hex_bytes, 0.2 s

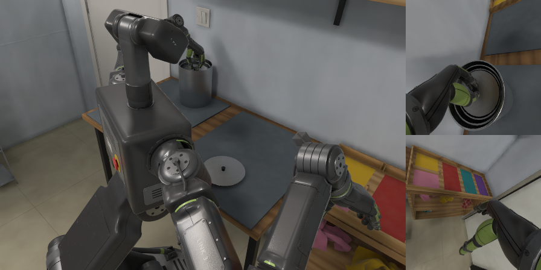R 309 541 437, 0 100 0, 98 0 19, 96, tips 15 -12 123, 21 106 124, 4 106 125, -13 107 122, -28 104 102. L -27 618 1410, -6 100 -2, -100 -6 7, 7, tips 15 -36 124, 23 -58 125, 6 -58 125, -10 -43 56, -22 -42 51. Base. Camera 1611, 1 59 81, 100 -2 0

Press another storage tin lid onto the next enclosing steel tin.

8008008008008008000008008008008008008008008008008008008008008008008067F9852800800800FFF800800800800800800800800800800800800800800800800800800
